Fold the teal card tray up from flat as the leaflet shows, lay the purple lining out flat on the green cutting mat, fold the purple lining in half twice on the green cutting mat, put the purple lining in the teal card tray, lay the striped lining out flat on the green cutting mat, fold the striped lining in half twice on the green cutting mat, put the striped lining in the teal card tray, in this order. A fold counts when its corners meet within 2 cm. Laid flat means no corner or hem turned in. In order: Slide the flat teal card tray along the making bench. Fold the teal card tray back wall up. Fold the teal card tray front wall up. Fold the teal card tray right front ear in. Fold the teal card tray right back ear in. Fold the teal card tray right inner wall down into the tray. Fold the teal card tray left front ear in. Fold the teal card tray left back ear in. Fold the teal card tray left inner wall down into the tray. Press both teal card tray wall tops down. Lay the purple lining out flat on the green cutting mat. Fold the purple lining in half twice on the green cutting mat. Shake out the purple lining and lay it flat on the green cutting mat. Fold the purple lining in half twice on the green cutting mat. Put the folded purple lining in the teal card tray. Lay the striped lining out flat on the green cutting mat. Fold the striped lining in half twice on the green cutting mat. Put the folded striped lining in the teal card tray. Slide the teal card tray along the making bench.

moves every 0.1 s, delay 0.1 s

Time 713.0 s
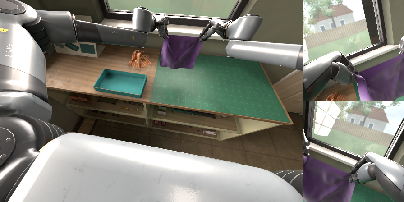C560 R570580395468586540516463592000t515539625i524552625m506552627r487548621e616532271 L521580404543586527484537408000t514461624i524451625m506450625r487453621e422533318 E510560

R508506512501501499500 L507507512501499501500
R506509510 L506509510
R505510508501501499500 L505512507502500500500
R503513506 L503514503502500501500
R502514503501500499500 L500515501502499501500
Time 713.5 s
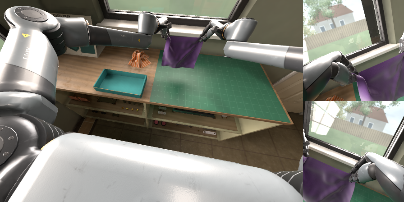C560 R574585400470586541516462591000t515539625i524552625m506552627r487548621e614535275 L524585410542586530485539409000t514461624i524451625m506450625r487453621e428538321 E510560

R500515499501500498500 L499515498
R499515496 L499515495
R499514493502501499500 L499514492501500500500
R499513490e506513492 L498514490502500501500e494508499
R499514488 L498513488
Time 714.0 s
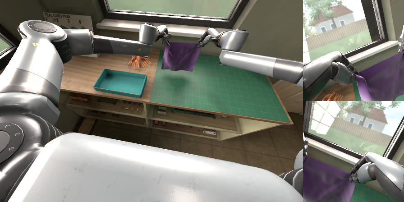C560 R574593399472586543516460590000t515539625i524552625m506552627r487548621e616543275 L524593407540586532485541410000t514461624i524451625m506450625r487453621e428545321 E510560

R498513488501500500500 L498513487
R498513487501500499500 L497513487501499500500
R498513486 L498513487
R498513486501500499500 L498513487501500501500
R498513486 L497513487501500501500
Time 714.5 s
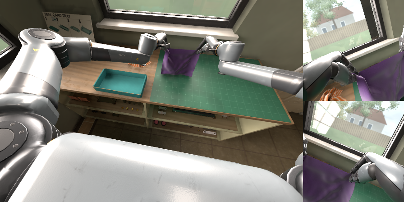C560 R573600391473585545516458589000t515539625i524552625m506552627r487548621e619550269 L523600400539585534486543411000t514461624i524451625m506450625r487453621e423550319 E510560

R499513487 L497513486
R498513488501500500500 L497513487501500500500
R498513488501500499500 L498513487e496505498
R497513487 L498513487501500501500
R498513487501501499500 L498512487
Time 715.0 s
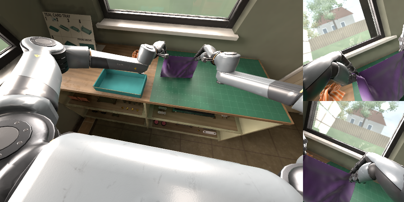C560 R572607384475585546515457589000t515539625i524552625m506552627r487548621e622556264 L521607393539585536485544412000t514461624i524451625m506450625r487453621e420554318 E510560

R498514486 L498513487501500501500
R497513486501500500500 L498513487
R497512486501500499500 L497514487501499500500
R497513486501500499500 L497513487502499500500
R498512487e502507491 L497512486
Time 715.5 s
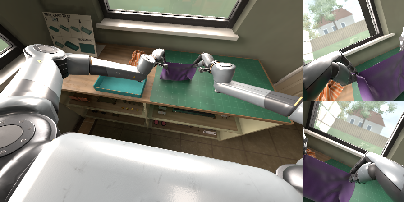C560 R570614378476585548516455588000t515539625i524552625m506552627r487548621e623561260 L520614386538584538486546412000t514461624i524451625m506450625r487453621e418558316 E510560

R498513486501500500500 L497512486501500501500
R498512486502500499500 L497512486502500501500
R498513486 L498513486
R498513487501501499500 L498512487501500500500
R498513487501501499500e501506492 L498513486501500500500e498506498
